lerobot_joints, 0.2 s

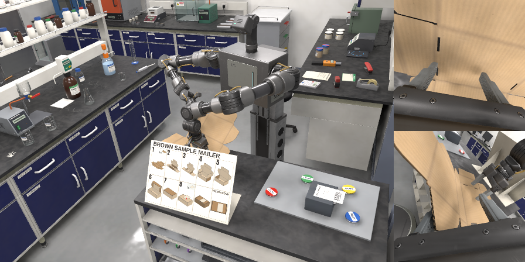R joints 64 73 -115 141 7 -5 2, 329 -159 999, 30 88 -36, 77 0 64, 80. L joints 93 -4 -114 76 -69 22 -9, 482 4 922, -24 0 -97, 0 -100 0, 88. Torso joints 796. Base. Camera 1415 1117 1995, -53 -65 -54, -73 68 -9
{"right_j1.pos": 63.9, "right_j2.pos": 72.5, "right_j3.pos": -115.4, "right_j4.pos": 140.7, "right_j5.pos": 6.6, "right_j6.pos": -4.6, "right_j7.pos": 2.4, "right_grip.pos": 72, "left_j1.pos": 92.6, "left_j2.pos": -4.2, "left_j3.pos": -114.0, "left_j4.pos": 75.9, "left_j5.pos": -69.3, "left_j6.pos": 22.1, "left_j7.pos": -9.4, "left_grip.pos": 80, "t1.pos": 795.9, "forward.pos": 0.0, "left.pos": 0.0, "turn_left.pos": 0.0}

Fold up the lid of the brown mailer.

{"right_j1.pos": 63.9, "right_j2.pos": 72.4, "right_j3.pos": -115.4, "right_j4.pos": 140.6, "right_j5.pos": 6.6, "right_j6.pos": -4.7, "right_j7.pos": 2.5, "right_grip.pos": 72, "left_j1.pos": 94.0, "left_j2.pos": -0.2, "left_j3.pos": -111.6, "left_j4.pos": 80.7, "left_j5.pos": -70.7, "left_j6.pos": 20.9, "left_j7.pos": -4.3, "left_grip.pos": 80, "t1.pos": 796.0, "forward.pos": 0.0, "left.pos": 0.0, "turn_left.pos": 0.0}
